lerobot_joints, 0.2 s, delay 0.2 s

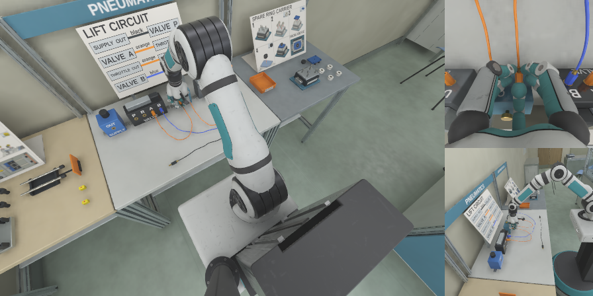R joints 1 42 90 0 41 -36, 690 -13 61, 14 0 -99, 81 57 11, 24, tips 0 -19 147, 18 -6 146, 14 13 145, 13 -17 93, -18 -8 145. Torso joints 664. Base. Camera -1 152 773, 41 -26 -87, -53 -85 0
{"j1.pos": 1.3, "j2.pos": 41.7, "j3.pos": 89.6, "j4.pos": 0.0, "j5.pos": 40.6, "j6.pos": -36.3, "grip.pos": 15, "thumb_x.pos": 0.0, "thumb_y.pos": -18.7, "thumb_z.pos": 146.9, "index_x.pos": 17.7, "index_y.pos": -5.7, "index_z.pos": 146.2, "middle_x.pos": 13.9, "middle_y.pos": 13.4, "middle_z.pos": 145.4, "ring_x.pos": 12.7, "ring_y.pos": -17.2, "ring_z.pos": 92.6, "little_x.pos": -18.5, "little_y.pos": -8.4, "little_z.pos": 144.6, "t1.pos": 664.2, "forward.pos": 0.0, "left.pos": 0.0, "turn_left.pos": 0.0}

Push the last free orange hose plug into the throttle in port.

{"j1.pos": 1.3, "j2.pos": 40.1, "j3.pos": 93.2, "j4.pos": 0.0, "j5.pos": 38.6, "j6.pos": -36.3, "grip.pos": 15, "thumb_x.pos": 0.0, "thumb_y.pos": -18.7, "thumb_z.pos": 146.7, "index_x.pos": 17.6, "index_y.pos": -5.6, "index_z.pos": 146.2, "middle_x.pos": 12.4, "middle_y.pos": 13.8, "middle_z.pos": 145.9, "ring_x.pos": 12.7, "ring_y.pos": -17.1, "ring_z.pos": 92.9, "little_x.pos": -17.5, "little_y.pos": -7.4, "little_z.pos": 144.6, "t1.pos": 664.2, "forward.pos": 0.0, "left.pos": 0.0, "turn_left.pos": 0.0}
